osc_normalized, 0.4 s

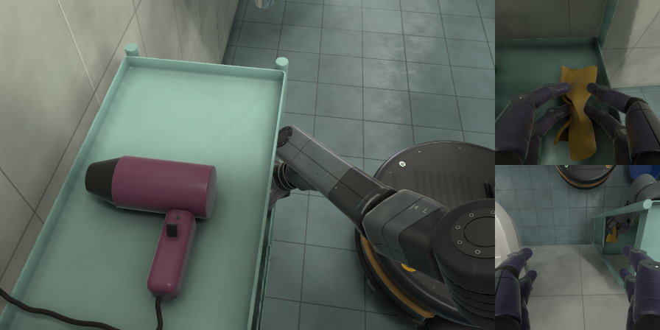R 680 -90 943, 0 0 -100, 0 100 0, 151, tips 22 -87 176, 22 87 176, -22 87 176, -22 -87 176. L 673 169 485, 72 -6 -70, -9 -100 -1, 25, tips 22 24 174, 22 -20 173, -22 -21 173, -22 21 174. Camera 538 698 1356, 9 -58 -81, -99 -15 -1

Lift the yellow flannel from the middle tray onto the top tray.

[0.000, 0.000, 0.000, 0.000, 0.000, 0.000, -1.00, 0.000, 0.000, 0.000, 0.000, 0.000, 0.000, 0.000, 0.000, 0.000, 0.000, 0.000, 0.000, 0.002, -0.001, 0.002, 0.000, 0.000, 0.000, 0.71, 0.000, -0.030, 0.010, 0.000, 0.009, 0.013, 0.000, 0.011, 0.012, 0.000, -0.006, 0.014]
